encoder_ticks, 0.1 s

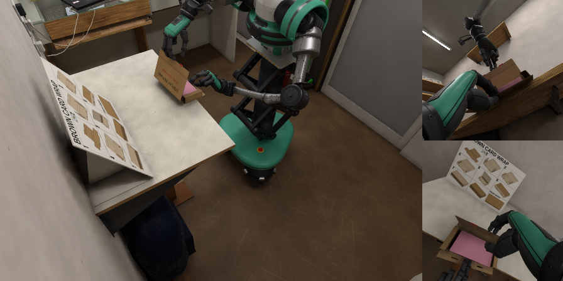R joints 92 10 -60 89 44 -95 64, 567 71 1105, 10 14 -99, 99 3 10, 27, tips 15 27 124, 24 69 125, 6 70 125, -10 40 62, -22 39 56. L joints 46 38 -84 105 -87 -85 113, 520 76 951, 100 1 -1, -1 -1 -100, 0, tips 15 -41 124, 24 -52 126, 7 -53 124, -10 -43 56, -22 -41 51. Torso joints 230. Base. Camera 934 932 1694, -33 -55 -77, -86 52 -1
3095,2162,1366,3057,2547,968,2777,27,15,27,124,24,69,125,6,70,125,-10,40,62,-22,39,56,2567,2479,1091,3239,1055,1085,3339,0,15,-41,124,24,-52,126,7,-53,124,-10,-43,56,-22,-41,51,230,0,0,2048

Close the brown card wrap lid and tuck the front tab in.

3043,2172,1367,3106,2511,970,2786,29,15,25,125,23,68,125,6,68,125,-9,40,64,-22,39,57,2567,2480,1091,3242,1055,1086,3337,0,18,-66,113,21,-39,121,6,-44,120,-10,-43,56,-21,-41,51,229,0,0,2048
